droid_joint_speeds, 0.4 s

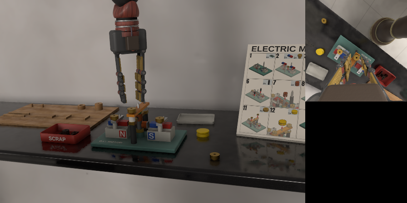R joints 53 21 34 85 0 40 104, 385 -472 161, 0 0 -100, -38 92 0, 35. Torso joints 397. Camera -516 -565 376, 97 4 -26, 3 -100 -5

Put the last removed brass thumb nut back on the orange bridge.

[0.26, 0.18, -0.16, -0.28, -0.02, 0.27, -1.88, 0.74, 0.000]
